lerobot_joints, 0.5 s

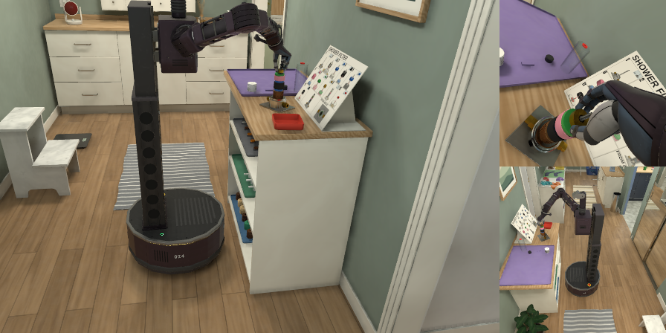R joints 126 47 -125 119 83 -43 44, 483 -101 1038, -1 -1 -100, 85 53 -1, 23, tips 12 23 104, 20 57 105, 5 60 105, -8 34 48, -18 33 44. Torso joints 654. Base. Camera -31 -1793 1463, 20 86 -46, 98 -21 5
{"j1.pos": 125.9, "j2.pos": 46.7, "j3.pos": -125.1, "j4.pos": 118.7, "j5.pos": 82.6, "j6.pos": -43.1, "j7.pos": 44.0, "grip.pos": 29, "thumb_x.pos": 11.7, "thumb_y.pos": 22.5, "thumb_z.pos": 103.7, "index_x.pos": 20.5, "index_y.pos": 57.1, "index_z.pos": 104.8, "middle_x.pos": 5.3, "middle_y.pos": 59.7, "middle_z.pos": 105.0, "ring_x.pos": -7.9, "ring_y.pos": 33.9, "ring_z.pos": 48.0, "little_x.pos": -17.7, "little_y.pos": 33.1, "little_z.pos": 43.7, "t1.pos": 654.1, "forward.pos": 0.0, "left.pos": 0.0, "turn_left.pos": 0.0}

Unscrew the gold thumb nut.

{"j1.pos": 108.1, "j2.pos": 47.4, "j3.pos": -106.3, "j4.pos": 96.3, "j5.pos": 128.2, "j6.pos": -58.8, "j7.pos": -47.9, "grip.pos": 8, "thumb_x.pos": 15.4, "thumb_y.pos": 59.1, "thumb_z.pos": 85.5, "index_x.pos": 17.0, "index_y.pos": 37.2, "index_z.pos": 97.5, "middle_x.pos": 4.6, "middle_y.pos": 37.3, "middle_z.pos": 94.7, "ring_x.pos": -8.9, "ring_y.pos": 34.9, "ring_z.pos": 47.0, "little_x.pos": -17.9, "little_y.pos": 35.0, "little_z.pos": 42.5, "t1.pos": 654.7, "forward.pos": -0.1, "left.pos": 0.1, "turn_left.pos": 0.0}
